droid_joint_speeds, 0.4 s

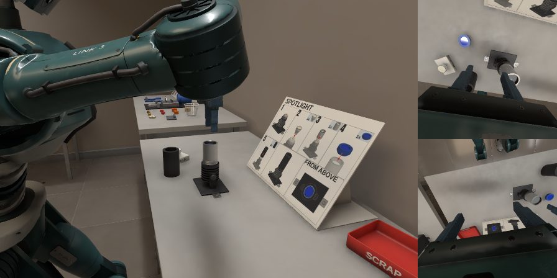R joints 102 36 -71 106 -73 112 -105, 394 -136 331, 0 0 -100, 0 100 0, 110. L joints 88 32 -81 88 -92 97 50, 510 147 187, 0 0 -100, -8 -100 0, 62. Torso joints 388. Base. Camera 209 -683 419, 32 90 -30, 94 -33 0

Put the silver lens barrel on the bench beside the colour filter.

[0.00, 0.00, 0.00, 0.00, 0.00, 0.00, 0.00, 0.00, -0.02, -0.27, -0.02, 0.10, -0.01, -0.01, 0.36, 0.43, 0.000, 0.000, 0.000, 0.000]
